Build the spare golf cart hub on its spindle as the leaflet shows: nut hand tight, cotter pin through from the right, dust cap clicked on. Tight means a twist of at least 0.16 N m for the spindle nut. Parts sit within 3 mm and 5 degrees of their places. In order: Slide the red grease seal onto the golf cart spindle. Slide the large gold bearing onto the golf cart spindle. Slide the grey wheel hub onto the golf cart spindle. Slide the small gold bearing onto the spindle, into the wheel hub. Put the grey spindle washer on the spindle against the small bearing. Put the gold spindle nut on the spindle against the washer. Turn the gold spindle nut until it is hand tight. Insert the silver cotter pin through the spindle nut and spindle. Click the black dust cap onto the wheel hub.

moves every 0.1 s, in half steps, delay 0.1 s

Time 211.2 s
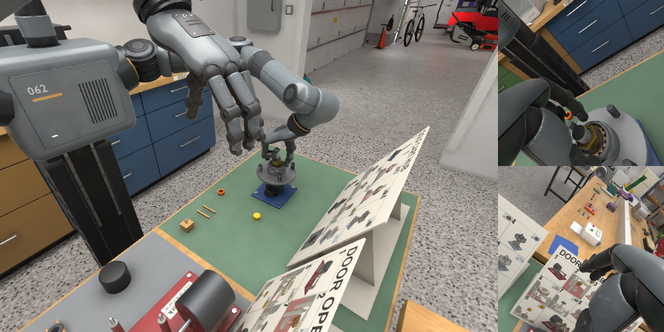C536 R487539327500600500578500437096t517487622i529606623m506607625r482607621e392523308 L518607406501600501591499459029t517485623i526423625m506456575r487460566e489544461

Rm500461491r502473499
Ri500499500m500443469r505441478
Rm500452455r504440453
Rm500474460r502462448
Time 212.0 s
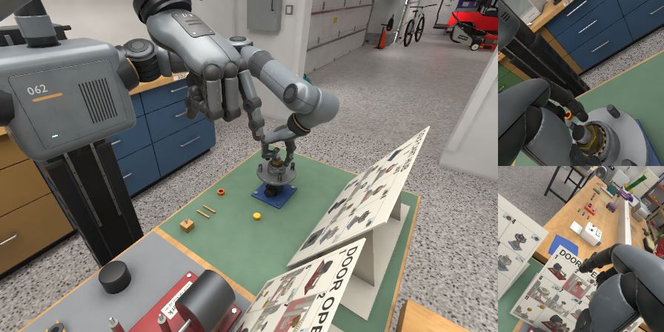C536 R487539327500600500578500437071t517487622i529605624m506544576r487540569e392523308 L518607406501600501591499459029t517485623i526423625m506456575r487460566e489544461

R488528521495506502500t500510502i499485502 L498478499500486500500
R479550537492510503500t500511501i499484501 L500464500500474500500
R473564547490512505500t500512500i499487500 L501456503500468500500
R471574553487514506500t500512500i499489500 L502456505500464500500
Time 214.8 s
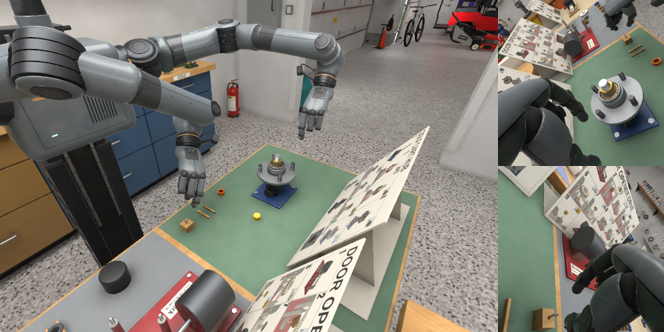C536 R458616374475591465542478412014t517525624i525567625m506544575r487541567e419526352 L543592423499600500541500591029t517485623i526423625m506456575r487460566e480534484

R493516491
R487534484500502500500
R488538482
R489536483
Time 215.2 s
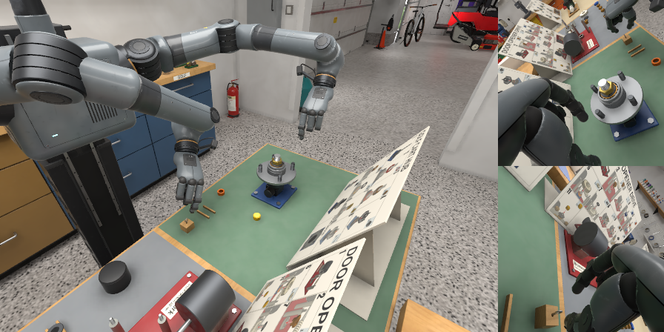C536 R456621371475591466541478411014t517525624i525567625m506544575r487541567e419528351 L543592423499600500541500591029t517485623i526423625m506456575r487460566e480534484

R491530486
R492524488
R493522491
R494522493
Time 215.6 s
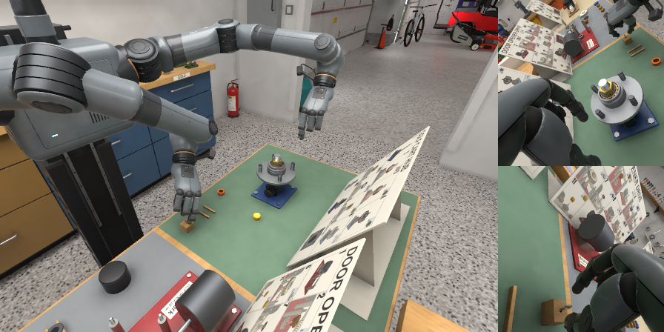C536 R454627368475590466541478411014t517525624i525567625m506544575r487541567e420531350 L543592423499600500541500591029t517485623i526423625m506456575r487460566e480534484

R496514494
hold
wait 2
Rt500507499i499495500
hold
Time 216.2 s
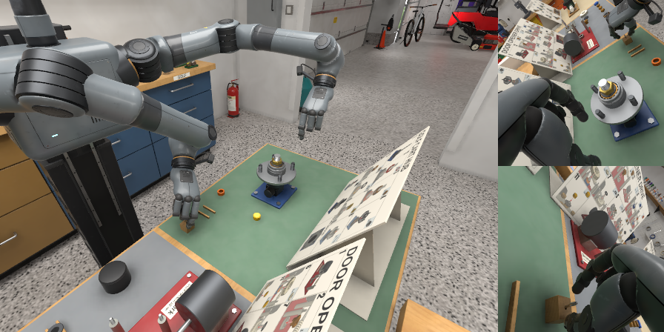C536 R453630368475590466541478411014t517525624i525567625m506544575r487541567e420533350 L543592423499600500541500591029t517485623i526423625m506456575r487460566e480534484

Rt500507500i499495500
Rt500504500i499494500
Rt500499500i499495500
R500500500i499494500
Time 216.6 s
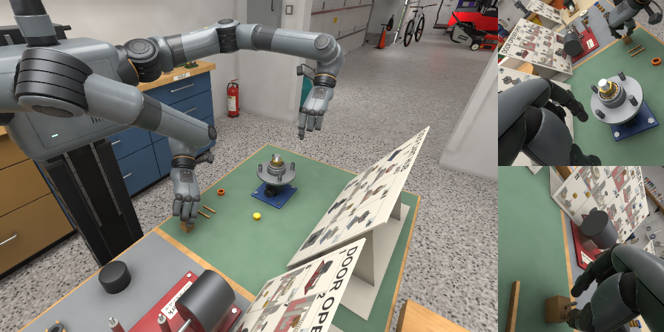C536 R453629368475591466541478411006t516531624i525561625m506544575r487541567e420533350 L543592423499600500541500591029t517485623i526423625m506456575r487460566e480534484

Ri499494500
Ri499494500
Rt501502500
Rt501507499i500495498m500500499r500500499
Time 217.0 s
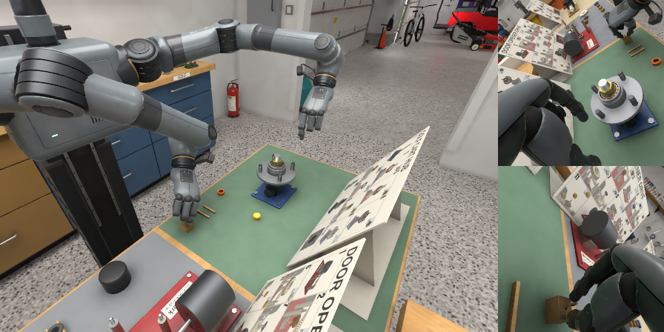C536 R454630368475591466541478411003t516530624i524554626m506544575r487541567e420533350 L543592423499600500541500591029t517485623i526423625m506456575r487460566e480534484

Rt500503500i500497499m500500501r500499500
Ri500497499m500500501
Rt501506498i500495498m500500499r500500499
Rt501510497i499490496m500500497r500500497
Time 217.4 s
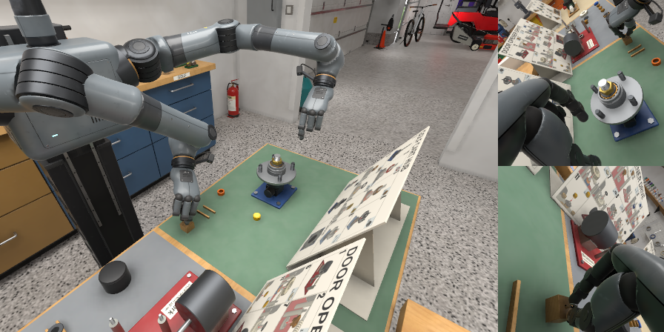C536 R453630368475591466541478411000t516532624i524550624m506544575r487540566e420533350 L543592423499600500541500591029t517485623i526423625m506456575r487460566e480534484

Rt501512496i499490496
Rt501508498i499495498m500500497r500500497
Rt501502499i500498499m500500497r500500497
Rm500500497
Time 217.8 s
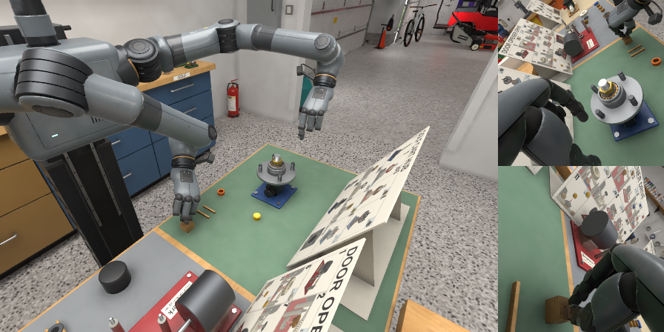C536 R454630368475591466541478411000t515534623i523547623m506544572r487540563e420533350 L543592423499600500541500591029t517485623i526423625m506456575r487460566e480534484

Rt502502500m500500497r500500497
R500492500m500500497r500501498
R500476500
R502462501503500499500
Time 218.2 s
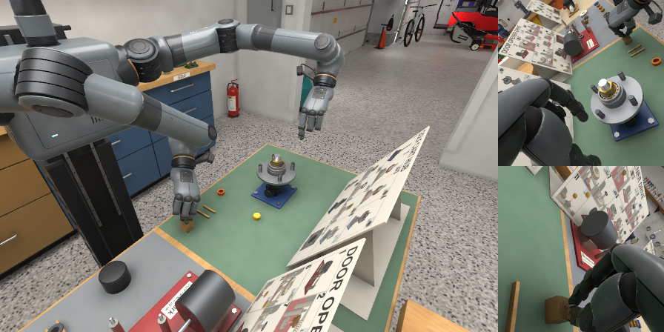C536 R454629368475590466541478411000t516533623i524547623m506544568r487540560e420533350 L543592423499600500541500591029t517485623i526423625m506456575r487460566e480534484

R507456503506502496500
R517462507512502492500
R527470508518502486500
R532478510524502482500
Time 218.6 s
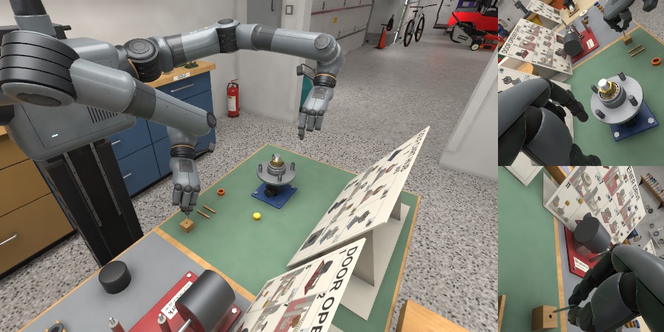C536 R456621369478593470540481410000t516533623i524547623m506544567r487541560e418527347 L543592423499600500541500591029t517485623i526423625m506456575r487460566e480534484

R536484512530502479500
R540484513530500479500
R540484513530500479500
R540484513530502477500
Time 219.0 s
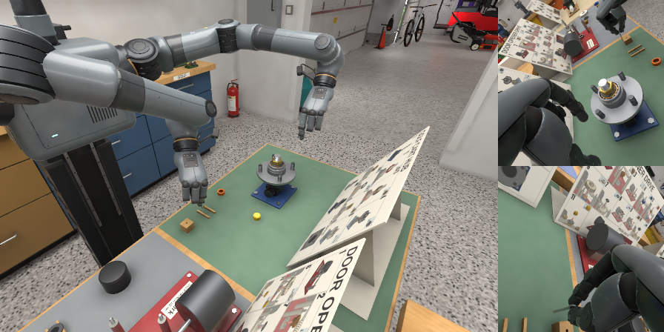C536 R464617372492599490537494407000t516533623i524547623m506544567r487541560e415524339 L543592423499600500541500591029t517485623i526423625m506456575r487460566e480534484

R538484513530502477500
R539486511530502479500t501504499i500497499
R539484511530502479500
R538486513528502479500i499496499
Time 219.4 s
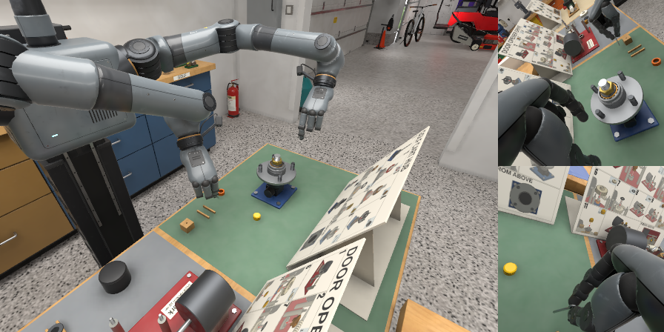C536 R474613376508599513536509407000t516533623i524547624m506544567r487541560e411524331 L543592423499600500541500591029t517485623i526423625m506456575r487460566e480534484

R540486513528502477500t502505499i500495498m500500499r500501499
R538488513530502477500t502504499i500496498
R538488513530500477500t502505499i500495498
R541488511530502479500t502507498i500494498m500501498r500500499
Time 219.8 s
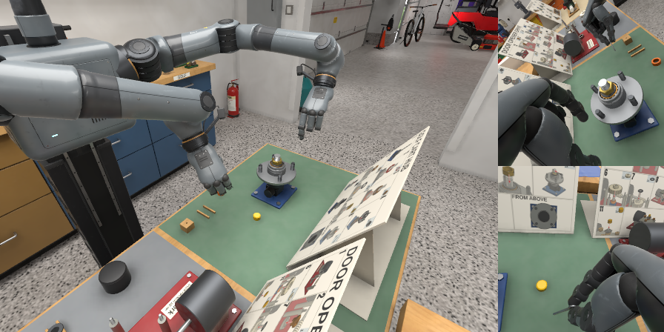C536 R483610379524591533537523410000t516533623i523547623m506544567r487542559e408526325 L543592423499600500541500591029t517485623i526423625m506456575r487460566e480534484

R540488513530502479500t502508498i500493497r500501498
R539488515530502477500t502509497i499491496m500501498
R539488515528502477500t502510497i499491496
R540488513530502477500m500500499
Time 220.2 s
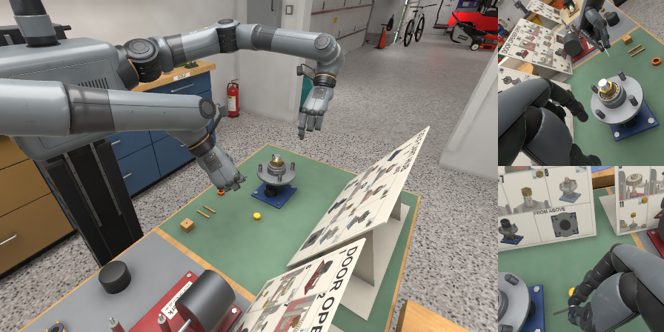C536 R492607383538577552541537416000t516534623i523546623m506545565r486543557e406531320 L543592423499600500541500591029t517485623i526423625m506456575r487460566e480534484

R540490513530502479500i499490496
R538490513528502479500
R535492514525500480500
R533496515521500485500
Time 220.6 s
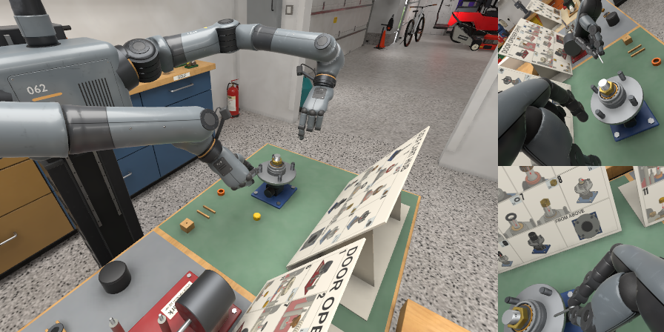C536 R501604387550556566546547425000t515534623i523545623m506545564r486543557e405538318 L543592423499600500541500591029t517485623i526423625m506456575r487460566e480534484

R527502519515502489500
R523506524509502493500
R518510524t504511497i499493497
R512510518t504508498i500496498
